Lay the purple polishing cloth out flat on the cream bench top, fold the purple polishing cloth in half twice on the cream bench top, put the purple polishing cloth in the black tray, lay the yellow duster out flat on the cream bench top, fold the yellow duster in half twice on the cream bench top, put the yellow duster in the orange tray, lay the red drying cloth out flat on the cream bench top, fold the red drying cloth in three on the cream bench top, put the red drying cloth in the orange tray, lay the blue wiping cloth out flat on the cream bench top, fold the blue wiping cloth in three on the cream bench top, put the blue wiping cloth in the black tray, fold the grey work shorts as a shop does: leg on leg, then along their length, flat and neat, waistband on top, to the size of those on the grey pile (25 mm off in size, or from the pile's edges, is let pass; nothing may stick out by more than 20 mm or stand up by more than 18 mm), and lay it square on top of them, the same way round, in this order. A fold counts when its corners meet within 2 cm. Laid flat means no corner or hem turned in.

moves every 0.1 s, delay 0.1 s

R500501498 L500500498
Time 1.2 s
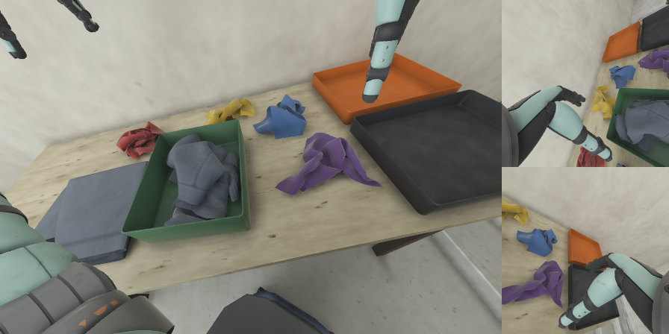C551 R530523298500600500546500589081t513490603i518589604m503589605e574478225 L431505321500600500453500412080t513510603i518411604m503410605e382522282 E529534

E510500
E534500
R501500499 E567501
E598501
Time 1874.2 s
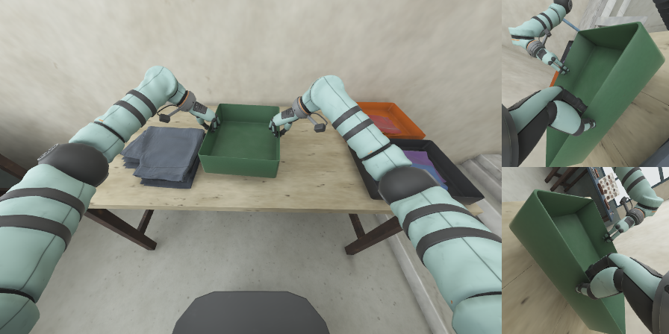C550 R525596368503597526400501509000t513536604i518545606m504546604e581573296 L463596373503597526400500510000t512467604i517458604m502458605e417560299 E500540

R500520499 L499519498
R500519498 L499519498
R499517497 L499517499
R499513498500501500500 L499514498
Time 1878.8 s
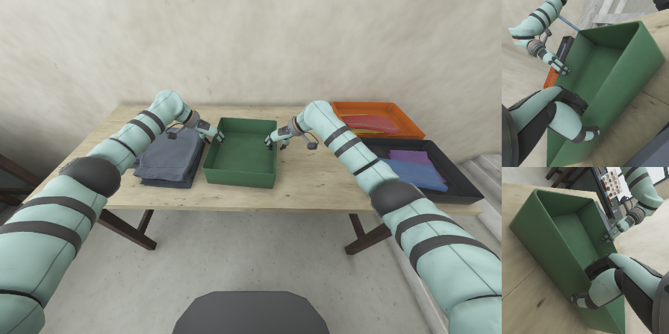C550 R524611367503597526400501510028t513519604i518560605m504560605e580581293 L463610373502597526400500510028t513481604i518441605m503441605e419568298 E500540

R499481496 L500481496
R499479496 L500480496
R501479497 L499480496499499500500
R502480497499504501500 L497480495498495499500
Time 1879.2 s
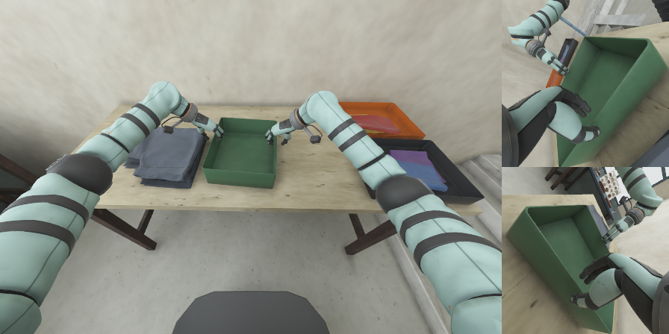C550 R524603366503597526400501510028t513519604i518560605m504560605e581578294 L463603372502596526400500510028t513481604i518441605m503441605e416565297 E500540

R504481496497508501500 L494481494497491499500
R505482495496511501500 L491481493496488500500
R505482495495513502500 L490481493495487500500
R505482496495513502500 L491482494495486499500
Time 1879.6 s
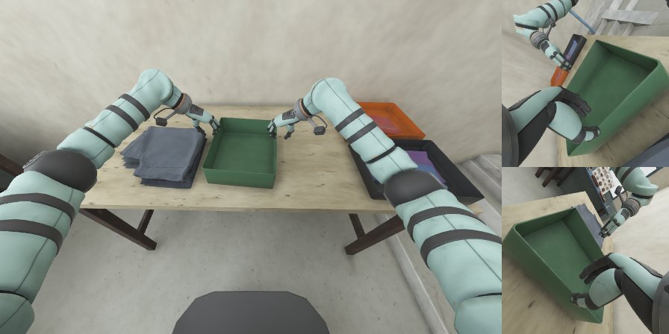C550 R526594365505597522402500520028t513519604i518560605m504560605e584574295 L460594370500598522400500497028t513481604i518441605m503441605e411561296 E500540

R505483496496513501500 L492483495495487499500
R504486496496511501500 L492486495496489499500
R504490497497507501500 L494490496498492500500
R502495498499503500500 L497495498499496500500
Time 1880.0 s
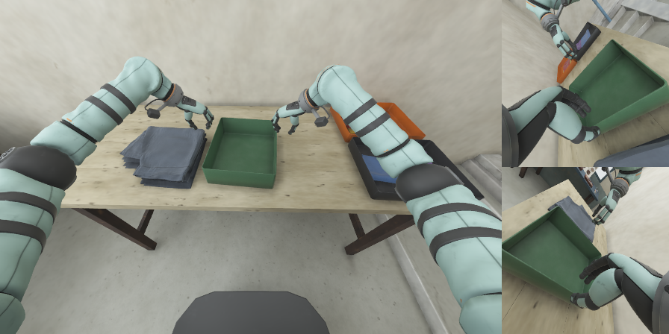C550 R528586363506599514408500539028t513519604i518560605m504560605e587569295 L457586368497599515403501478028t513481604i518441605m503441605e405557294 E500540

R500499499500501500500
hold
hold
R500502496499503500500t500503500i500498500m500498500 L500502500499497500500
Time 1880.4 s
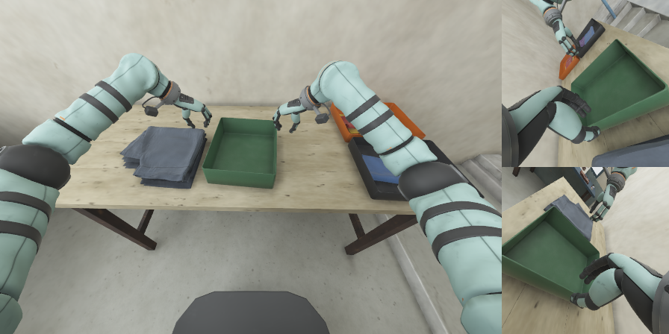C550 R528585363506599513409500542028t513519604i518560605m504560605e588568295 L456585368497599514403500474028t513481604i518441605m503441605e404556294 E500540

R500502493498505501500t500505500i500496500m500496500 L501503501498493499500
R500502489498508502500t500505500 L502504503497489498500
R499503487497510502500t500505500i500496500m500496500 L502505505497486498500
R498503486496511503500i500496500m500496500 L502506505497486498500
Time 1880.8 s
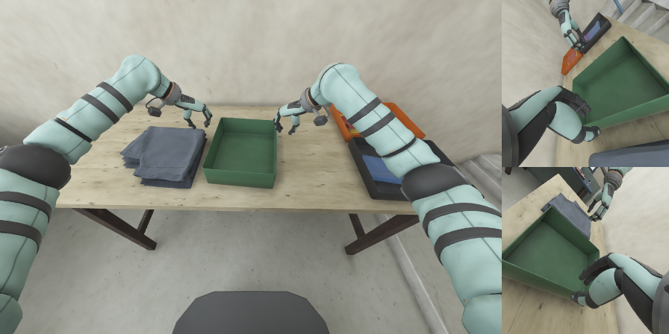C550 R528585360506599510413500549021t513523604i518557605m504556605e590569294 L456586369497599510407501464028t513481604i518441605m503441605e405556294 E500540

R498503486496512503500t500499500i499500500m499500500 L502506505496485498500
R498502486496511502500t500507498i499496499m500498499 L501506505496485498500
R499502487496510502500t500501500i500499500m500499500 L501506505496486498500
R499502489497509502500t500506498i500496499 L501505504497488498500
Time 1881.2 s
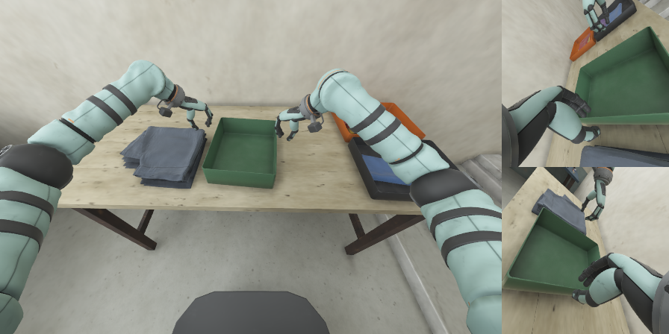C550 R527586354503600504422500563015t513526604i517554605m503554605e594569292 L457588371498600504417501444028t513481604i517441605m503441605e405556294 E500540

R499502492498506502500t501515495i500491497m500495499 L501503502498491499500
R500501495499503501500t503523490i499486494m500492497 L501501501
Rt500493503i500503502m500501501
Rt499487504
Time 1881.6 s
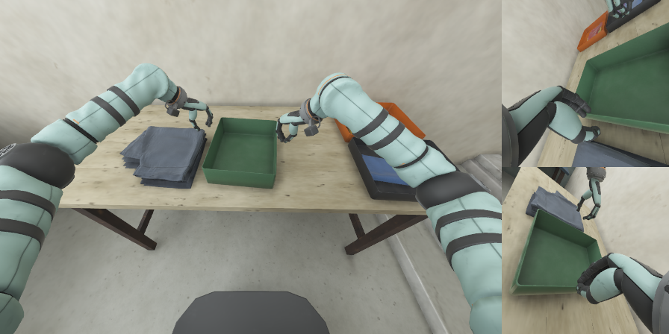C550 R527587351501600500429500570000t513539600i517546603m504549603e596570291 L457590373500600500425500434028t513481604i517441605m503441605e406556295 E500540

hold
hold
L500501498 B501506500
B503517500
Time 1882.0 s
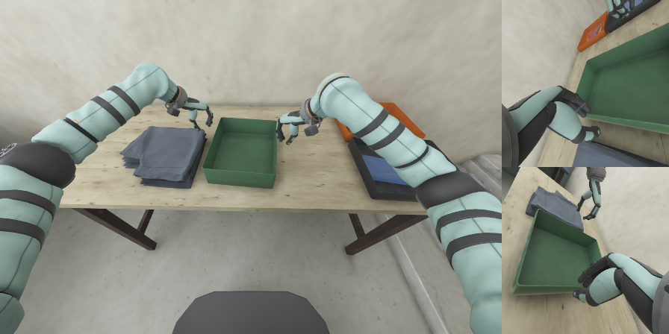C550 R527587351501600500429500570012t512527604i517552605m504552605e596570291 L457590373500600500425500434028t513481604i517441605m503441605e406556295 E500540

B506528500
L494502500 B508539500
B509548500
B511554500
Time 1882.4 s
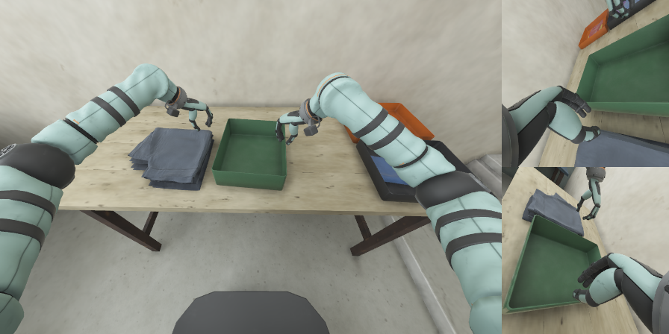C550 R526587351500600500429500570013t512526604i517552606m504552605e595570291 L457590373500600500425500434028t513481604i517441605m503441605e405556295 E500540

B512559501
B512562501
B512562500
B512559500
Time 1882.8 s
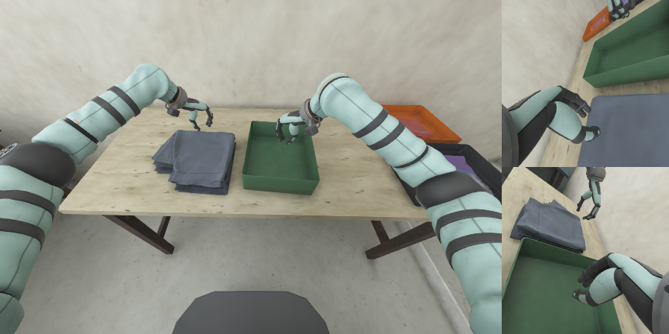C550 R527587351501600500429500570013t512526604i517552606m504553605e595570291 L457590373500600500425500434028t513481604i518441605m503441605e406556295 E500540

B511555500
B509548500
B508539500
B506530501
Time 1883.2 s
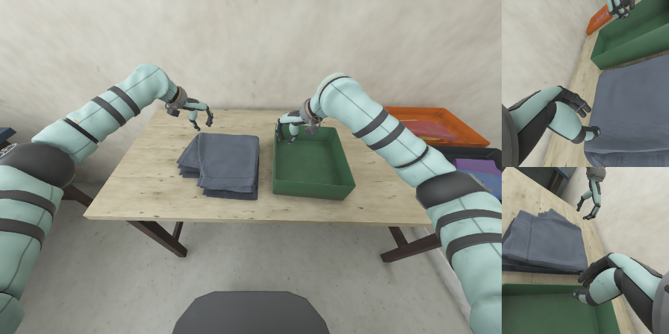C550 R527587351501600500429501570013t512526604i517552606m504553605e597570291 L458590373500600500425500434028t513481604i518441605m503441605e407556295 E500540

B503519501
hold
hold
hold
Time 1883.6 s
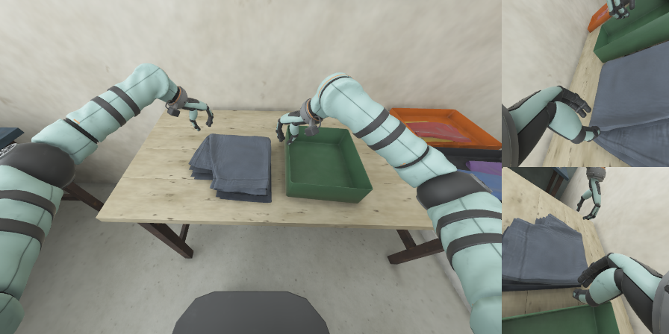C550 R527587351501600500429501570013t512526604i517552606m504553605e598570290 L458590373500600500425500434028t513481604i518441605m503441605e408556294 E500540

hold
hold
hold
hold
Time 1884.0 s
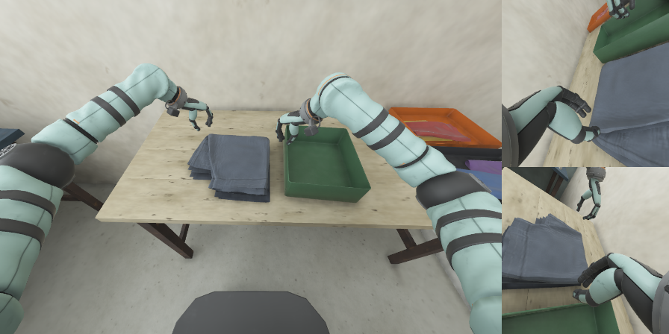C550 R527587351501600500429500570013t512526604i517552606m504553605e596570291 L457590373500600500425500434028t513481604i517441605m503441605e406556295 E500540

hold
B501501500
B510504500
B523510499
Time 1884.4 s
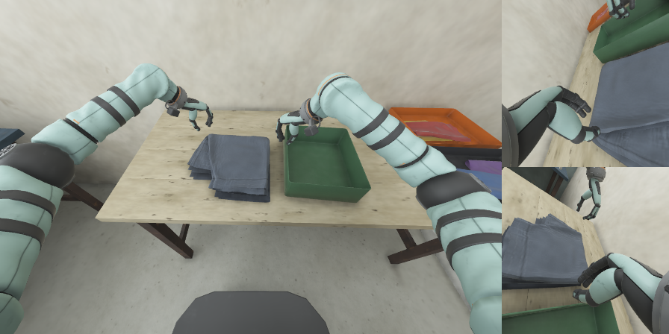C550 R527587351501600500429500570013t512526604i517552606m504553605e595570291 L457590373500600500425500434028t513481604i518441605m503441605e406556295 E500540

B534515499
B538517499
B534515500
B522510500
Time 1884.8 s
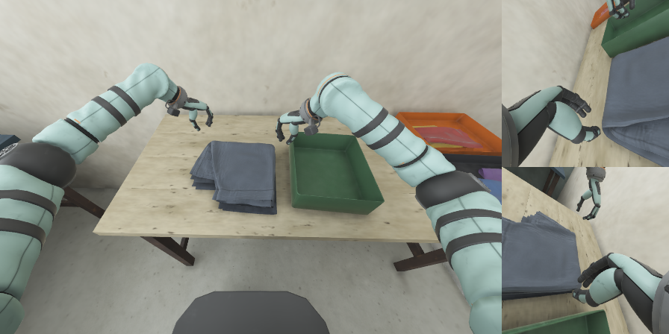C550 R527587351501600500429501570013t512526604i517552606m504553605e596569291 L457590373500600499425500434028t513481604i517441605m503441605e407556294 E500540

B509504500
hold
hold
hold
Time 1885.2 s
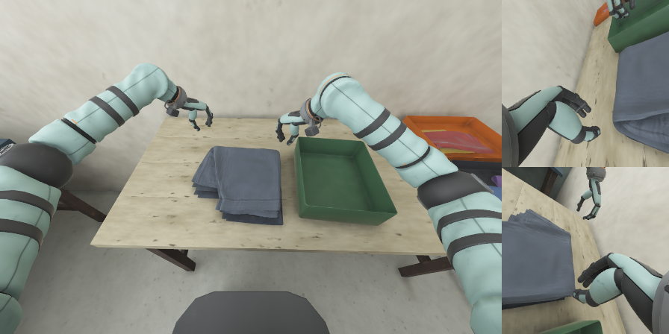C550 R527587351501600501429500570013t512526604i517552606m504553605e596570291 L457589373500600500425500434028t513481604i518441605m503441605e406556295 E500540

hold
hold
hold
hold
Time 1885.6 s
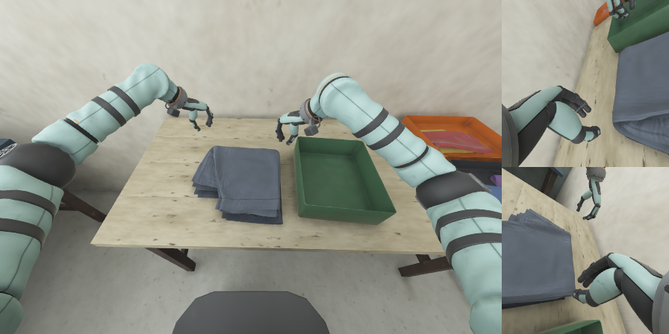C550 R527587351501600500429501570013t512526604i517552606m504553605e596569290 L457590373500600499425500434028t513481604i518441605m503441605e406556294 E500540

hold
hold
L500505501
L500509502
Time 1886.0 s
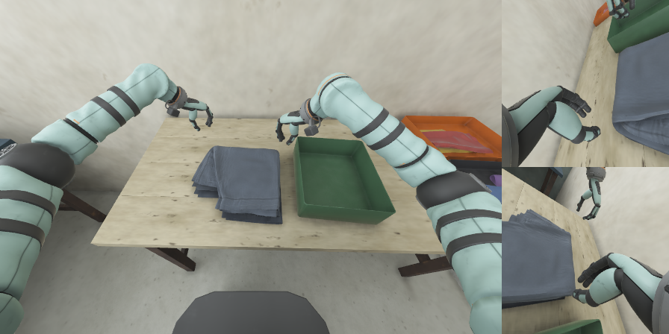C550 R527587351501600500429500570013t512526604i517552606m504553605e596570291 L457590373500600500425500434028t513481604i518441605m503441605e406556295 E500540

L499513503
L499516504
L500519505
L500519505
